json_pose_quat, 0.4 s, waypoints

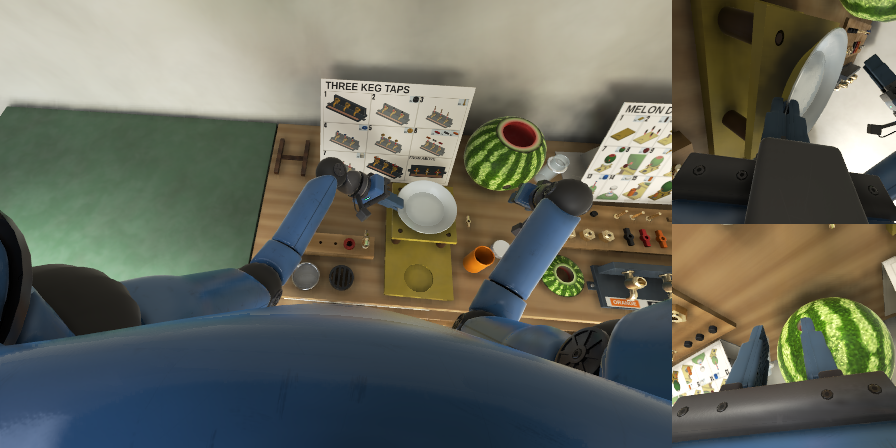R 516 -452 150, 45 -16 -88, 38 92 3, 36. L 495 -127 119, 1 -82 -58, 1 -58 82, 4. Base. Camera 89 5 864, 40 4 -91, 9 -100 0
{"right": {"position": [0.516, -0.452, 0.150], "rotation": [0.245, 0.194, 0.949, -0.033], "gripper": 0.036}, "left": {"position": [0.495, -0.127, 0.119], "rotation": [0.460, 0.888, 0.006, 0.001], "gripper": 0.004}, "base": [0.000, 0.000, 0.000]}

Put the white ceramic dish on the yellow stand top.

{"right": {"position": [0.516, -0.451, 0.149]}, "left": {"position": [0.495, -0.128, 0.110], "rotation": [0.462, 0.887, 0.006, 0.001], "gripper": 0.000}}
